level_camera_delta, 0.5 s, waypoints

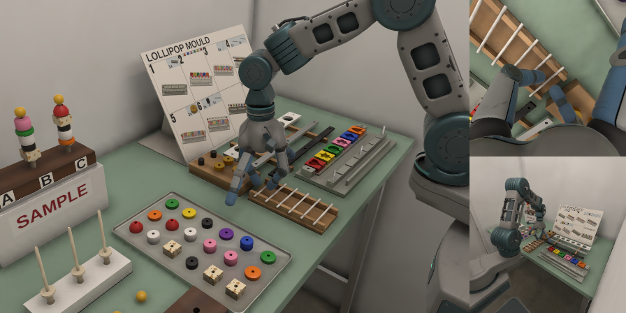R 90 540 781, 11 99 -8, -79 14 60, 17, tips 0 -19 156, 124 0 138, 0 17 156, -124 0 138. Base. Camera 1434, 2 52 85, 100 -4 0

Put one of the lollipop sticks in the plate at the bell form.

R500515501500500500486t500507499i499500502m500491497r501500501 B500500500
